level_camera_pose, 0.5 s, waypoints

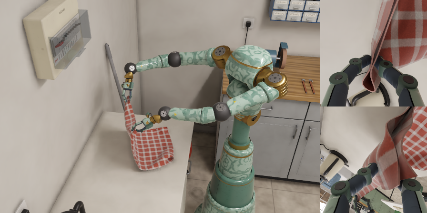R -189 1021 1487, -14 79 -60, 77 47 44, 0, tips 0 0 96, 0 9 99. L -129 1020 1240, -85 53 -6, 52 85 4, 0, tips 0 4 98, 0 -7 99. Camera 2169, 0 58 81, 100 1 0
R453755622486579440577547544000t500500500i500500500 L468755560415553494552585504000t500500500i500500500

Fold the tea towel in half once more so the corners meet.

R453756622486579440577547543000t500519487i500467476 L468756560416553494553585504000t500476484i500533476
